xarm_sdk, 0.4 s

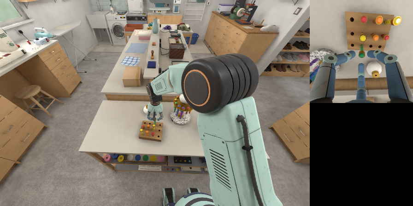R 463 206 133, 0 0 -100, 58 82 0, 35, tips 0 -25 146, 22 12 147, -22 12 147. Base. Camera 51 210 742, 66 0 -75, 0 -100 0
arm.set_servo_cartesian([463.4, 206.0, 133.0, -180.0, 0.1, 144.7])
arm.set_gripper_position(207)
arm.move_thumb(0.0, -25.2, 146.4)
arm.move_index(22.2, 12.4, 146.6)
arm.move_middle(-22.0, 12.4, 146.8)
base.move(0.0, 0.0, 0.0)

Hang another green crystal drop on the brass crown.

arm.set_servo_cartesian([463.5, 206.1, 116.1, -180.0, 0.1, 144.7])
arm.set_gripper_position(128)
arm.move_thumb(0.0, -17.9, 146.4)
arm.move_index(15.7, 9.3, 146.7)
arm.move_middle(-15.1, 8.3, 146.9)
